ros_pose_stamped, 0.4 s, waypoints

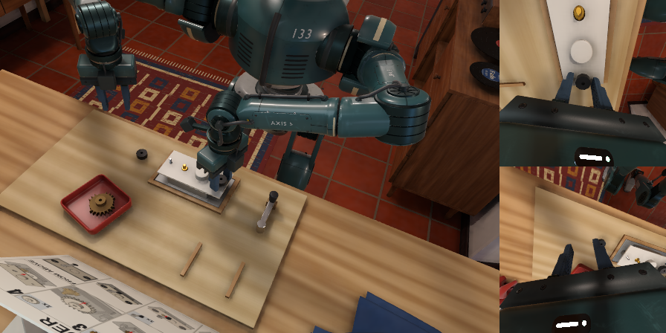R 369 -278 135, 0 0 -100, -53 85 0, 37. L 401 12 62, 0 0 -100, -96 28 0, 34. Base. Camera 875 207 737, -62 -17 -77, -39 91 11
right_pose: {position: {x: 0.3687, y: -0.2777, z: 0.1346}, orientation: {x: 0.276, y: -0.961, z: -0.001, w: 0.002}}
right_gripper: {position: 0.0372}
left_pose: {position: {x: 0.4012, y: 0.0117, z: 0.0616}, orientation: {x: -0.599, y: 0.801, z: 0.002, w: 0.001}}
left_gripper: {position: 0.0336}
base: {forward: 0.0000, left: 0.0000, turn_left: 0.000}

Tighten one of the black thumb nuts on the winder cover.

right_pose: {position: {x: 0.3686, y: -0.2778, z: 0.1345}, orientation: {x: 0.276, y: -0.961, z: -0.001, w: 0.002}}
left_pose: {position: {x: 0.4006, y: 0.0120, z: 0.0619}, orientation: {x: -0.638, y: 0.770, z: 0.000, w: 0.000}}
base: {forward: -0.0001, left: 0.0000, turn_left: 0.000}
